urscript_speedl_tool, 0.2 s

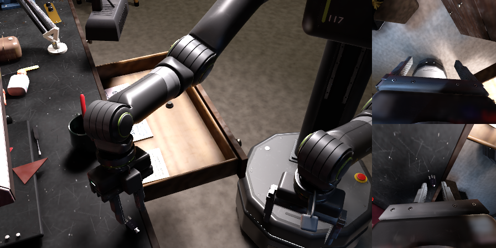R -109 667 436, 10 97 -21, 75 6 66, 37. L 221 681 410, 0 100 0, -91 0 41, 110. Camera 807, 0 70 71, 100 0 0

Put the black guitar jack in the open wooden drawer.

speedl(in_tool([-0.001, -0.001, 0.006, -0.01, 0.00, -0.02]), a=5) # right
rq_move(170) # right
speedl(in_tool([0.000, 0.000, 0.000, 0.00, 0.00, 0.00]), a=5) # left
rq_move(0) # left
